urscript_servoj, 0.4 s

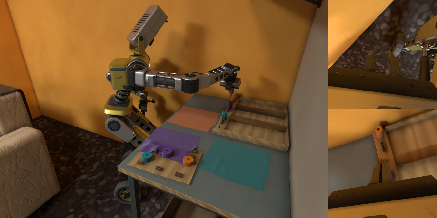R joints 88 29 -83 67 98 -60 -20, 627 -85 863, 33 49 -81, 83 -56 0, 3. L joints -62 15 0 125 0 -69 20, 30 288 510, -8 14 -99, 11 -98 -15, 30. Torso joints 264. Base. Camera 173 -1263 1321, 2 90 -44, 100 -3 -1
servoj([1.5339, 0.5029, -1.4526, 1.1738, 1.7098, -1.0548, -0.3573]) # right
rq_move(247) # right
servoj([-1.0890, 0.2540, -0.0022, 2.1879, -0.0053, -1.1987, 0.3426]) # left
rq_move(185) # left
set_torso([0.264])
set_base([0.000, 0.000, 0.0000])

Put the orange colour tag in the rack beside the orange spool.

servoj([1.5039, 0.2036, -1.4027, 0.7367, 1.7503, -1.0881, -0.5981]) # right
set_base([0.000, 0.000, 0.0002])
